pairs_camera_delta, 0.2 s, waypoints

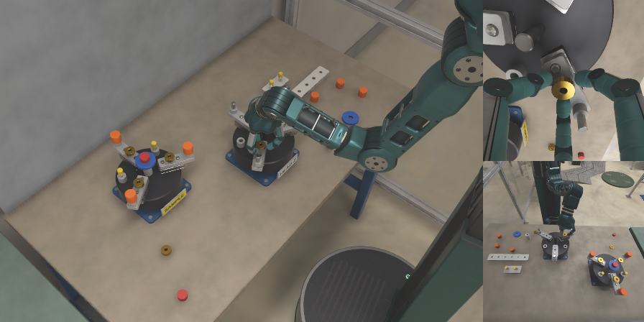R 55 -47 1395, -2 61 79, 39 73 -56, 32, tips 0 -24 153, 21 12 153, -21 12 153. Camera 1221, 1 -60 -80

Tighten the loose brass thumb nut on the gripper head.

position x=+0 y=+0 z=+0 rotation rx=+0.1 ry=-7.5 rz=-10.0 grip=-1 thumb thumb_x=+0 thumb_y=+0 thumb_z=+0 index index_x=+0 index_y=+0 index_z=+0 middle middle_x=+0 middle_y=+0 middle_z=+0
